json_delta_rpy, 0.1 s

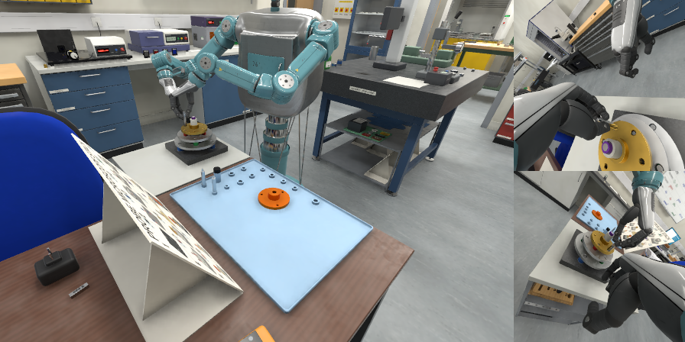R 461 -260 114, 0 1 -100, 53 85 0, 30, tips 16 16 107, 16 78 108, 6 44 74. L 533 -112 151, 4 1 -100, -62 79 -2, 2, tips 15 -37 124, 24 -54 125, 7 -55 126. Base. Camera 1172 682 514, -70 -48 -53, -58 81 3

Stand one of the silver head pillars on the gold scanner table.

{"left": {"grip": 0.00}}
